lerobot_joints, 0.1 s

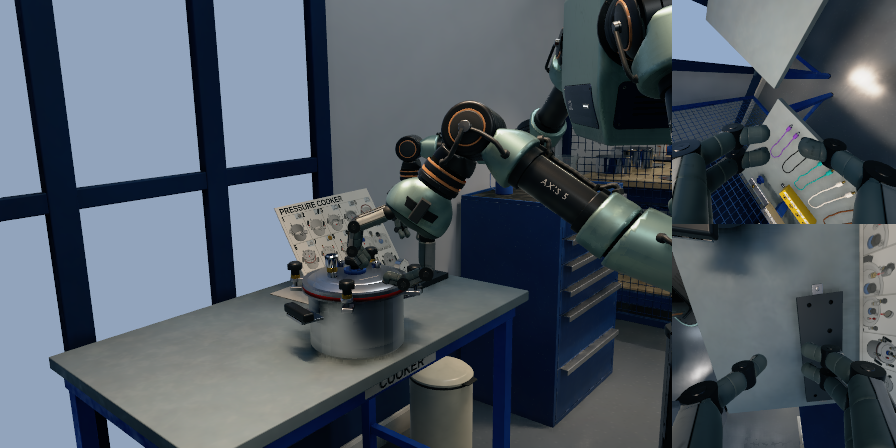R joints 10 47 79 47 -92 30, 447 -538 190, 0 1 -100, 79 -61 -1, 34, tips 0 -26 145, 12 25 146, -12 25 147. L joints -12 28 141 19 -90 21, 438 280 320, 58 0 -81, -81 0 -58, 25, tips 0 22 130, 12 -20 131, -12 -20 130. Torso joints 943. Base. Camera 322 1064 556, 20 -96 -20, -98 -20 -4
{"right_j1.pos": 9.7, "right_j2.pos": 47.3, "right_j3.pos": 79.2, "right_j4.pos": 46.8, "right_j5.pos": -92.3, "right_j6.pos": 29.6, "right_grip.pos": 27, "right_thumb_x.pos": 0.0, "right_thumb_y.pos": -26.1, "right_thumb_z.pos": 145.5, "right_index_x.pos": 11.5, "right_index_y.pos": 25.3, "right_index_z.pos": 146.5, "right_middle_x.pos": -11.5, "right_middle_y.pos": 25.5, "right_middle_z.pos": 146.8, "left_j1.pos": -11.6, "left_j2.pos": 27.9, "left_j3.pos": 140.9, "left_j4.pos": 18.7, "left_j5.pos": -90.2, "left_j6.pos": 21.2, "left_grip.pos": 20, "left_thumb_x.pos": 0.0, "left_thumb_y.pos": 21.7, "left_thumb_z.pos": 129.9, "left_index_x.pos": 11.5, "left_index_y.pos": -20.4, "left_index_z.pos": 130.5, "left_middle_x.pos": -11.5, "left_middle_y.pos": -20.0, "left_middle_z.pos": 130.1, "t1.pos": 943.4, "forward.pos": 0.0, "left.pos": 0.0, "turn_left.pos": 0.0}

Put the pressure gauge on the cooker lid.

{"right_j1.pos": 9.7, "right_j2.pos": 46.6, "right_j3.pos": 78.4, "right_j4.pos": 46.0, "right_j5.pos": -91.6, "right_j6.pos": 29.1, "right_grip.pos": 27, "right_thumb_x.pos": 0.0, "right_thumb_y.pos": -26.2, "right_thumb_z.pos": 145.4, "right_index_x.pos": 11.5, "right_index_y.pos": 25.4, "right_index_z.pos": 146.4, "right_middle_x.pos": -11.5, "right_middle_y.pos": 25.6, "right_middle_z.pos": 146.7, "left_j1.pos": -11.6, "left_j2.pos": 27.9, "left_j3.pos": 141.0, "left_j4.pos": 18.7, "left_j5.pos": -90.2, "left_j6.pos": 21.2, "left_grip.pos": 20, "left_thumb_x.pos": 0.0, "left_thumb_y.pos": 22.4, "left_thumb_z.pos": 129.9, "left_index_x.pos": 11.5, "left_index_y.pos": -20.5, "left_index_z.pos": 130.4, "left_middle_x.pos": -11.5, "left_middle_y.pos": -20.1, "left_middle_z.pos": 130.0, "t1.pos": 943.5, "forward.pos": 0.0, "left.pos": 0.0, "turn_left.pos": 0.0}
